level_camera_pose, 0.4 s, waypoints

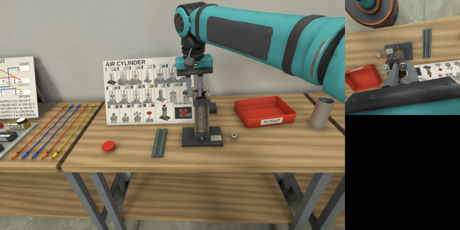R 47 314 595, 0 100 0, -100 0 -2, 22. Base. Camera 539, -5 56 83, 100 9 0
R512578399500600500400500498022 B500500500

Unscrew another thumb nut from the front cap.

R511578399500600500429500571037
